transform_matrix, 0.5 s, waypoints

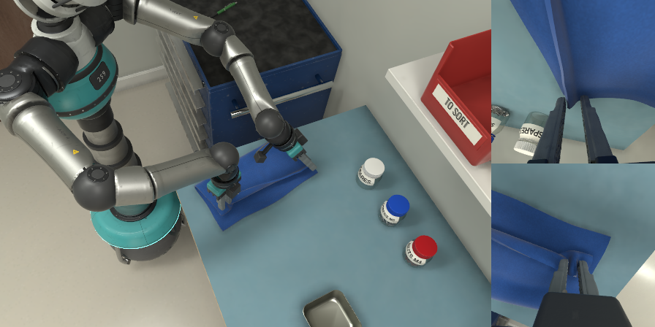R 457 -97 935, -1 0 -100, -34 -94 0, 14. L 624 109 934, 50 24 -83, -71 66 -24, 21. Camera 673 -541 1962, -18 48 -86, 92 38 2
right matrix: 0.941 -0.339 -0.005 0.457 -0.339 -0.941 0.002 -0.097 -0.006 0.000 -1.000 0.935; gripper: 0.014
left matrix: -0.489 -0.714 0.500 0.624 -0.717 0.656 0.235 0.109 -0.496 -0.244 -0.833 0.934; gripper: 0.021

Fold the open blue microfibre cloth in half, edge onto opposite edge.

right matrix: 0.941 -0.339 -0.006 0.457 -0.339 -0.941 0.002 -0.097 -0.006 0.000 -1.000 0.945; gripper: 0.040
left matrix: -0.459 -0.698 0.549 0.655 -0.736 0.645 0.206 0.089 -0.499 -0.310 -0.810 0.942; gripper: 0.038
